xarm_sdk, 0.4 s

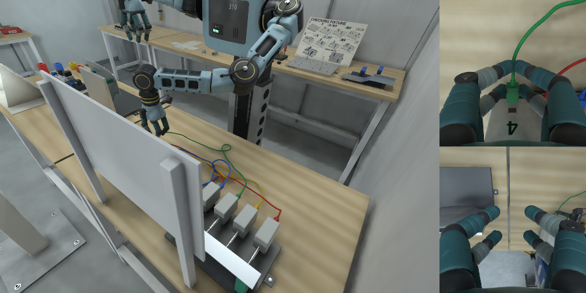R 397 -200 1148, 0 0 -100, -8 100 0, 29, tips 19 -23 131, 19 22 131, -19 23 131, -19 -23 131. L 520 11 865, 0 0 -100, -6 100 0, 0, tips 19 8 129, 19 -5 128, -19 -14 131, -19 14 131. Base. Camera 872 618 1360, -59 -50 -64, -66 75 2
right.set_servo_cartesian([397.2, -200.2, 1148.4, 179.9, 0.1, -175.6])
right.set_gripper_position(221)
right.move_thumb(18.9, -22.9, 130.7)
right.move_index(18.6, 22.3, 131.2)
right.move_middle(-18.6, 22.5, 130.9)
right.move_ring(-18.6, -22.9, 130.9)
left.set_servo_cartesian([520.0, 11.3, 865.2, 179.8, 0.0, -176.4])
left.set_gripper_position(0)
left.move_thumb(18.6, 7.5, 128.7)
left.move_index(18.6, -5.0, 128.3)
left.move_middle(-18.6, -13.7, 130.6)
left.move_ring(-18.6, 13.8, 131.0)
base.move(0.0, 0.0, 0.0)

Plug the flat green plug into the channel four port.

right.set_servo_cartesian([397.4, -200.1, 1148.4, 179.9, 0.1, -175.6])
right.set_gripper_position(223)
right.move_index(18.6, 22.8, 130.7)
right.move_middle(-18.6, 22.4, 130.9)
right.move_ring(-18.6, -23.0, 130.8)
left.set_servo_cartesian([530.8, 11.5, 864.7, 179.3, 0.1, -176.1])
left.move_thumb(18.9, -8.7, 119.9)
left.move_index(18.6, 19.2, 112.4)
left.move_middle(-18.6, 18.2, 112.0)
left.move_ring(-18.6, -19.1, 112.1)
base.move(0.2, 0.0, 0.0)
